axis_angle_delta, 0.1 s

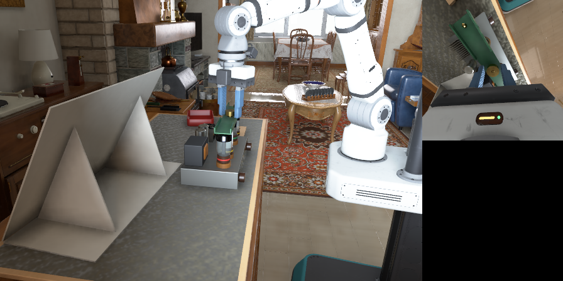R 436 411 1092, 1 0 -100, -96 29 -1, 37. Camera 201 1258 1333, 30 -89 -34, -95 -32 0

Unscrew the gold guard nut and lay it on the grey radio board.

position: 0.0 0.0 0.0; rotation: 0.00 -0.01 -1.00 30.5
